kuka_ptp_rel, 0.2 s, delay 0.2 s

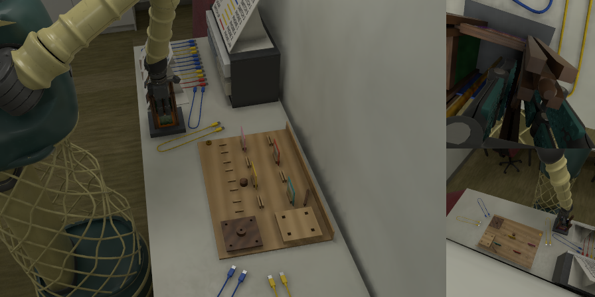R joints 119 -11 34 120 -89 -21 120, 489 105 938, 0 5 -100, -10 -99 -5, 22. Torso joints 836. Base. Camera 367 -1327 2068, 18 70 -70, 96 -29 -5

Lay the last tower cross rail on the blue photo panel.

PTP_REL {A1 1.97, A2 1.21, A3 1.28, A4 1.26, A5 2.87, A6 -0.81, A7 -2.51}
